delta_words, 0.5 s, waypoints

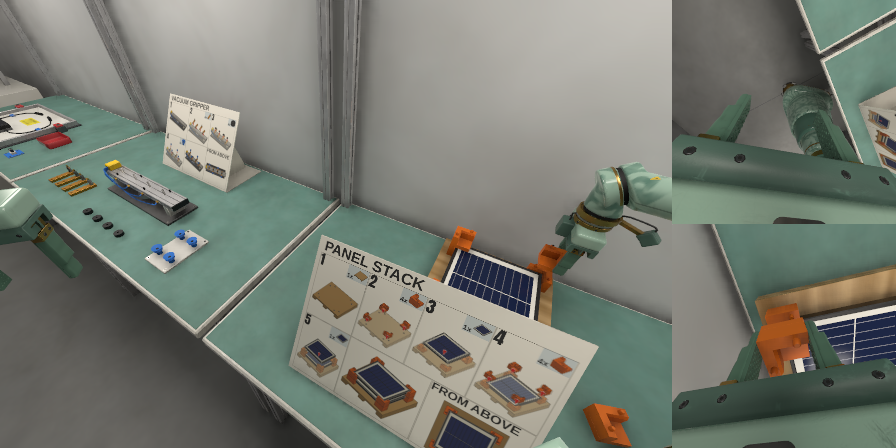R 525 489 422, 1 100 0, -53 1 -84, 50. L -415 301 237, 0 100 0, 97 0 26, 77. Base. Camera 617, 0 66 75, 100 0 0

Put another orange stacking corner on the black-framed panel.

R left 2 down 28 away 3 tipnear 1 cw 1 close 10 L right 0
